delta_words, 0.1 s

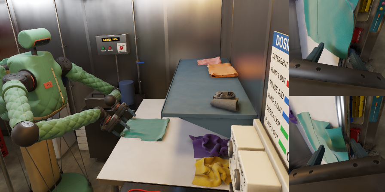R -189 739 1366, 74 67 -6, -67 74 6, 74. L -150 737 1555, 72 64 -28, -60 77 22, 72. Base. Camera 1646, -3 34 94, 100 8 0

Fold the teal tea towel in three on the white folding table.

R left 2 up 17 tipright 1 close 14 L left 4 up 13 away 1 tipright 1 close 13 B500500500
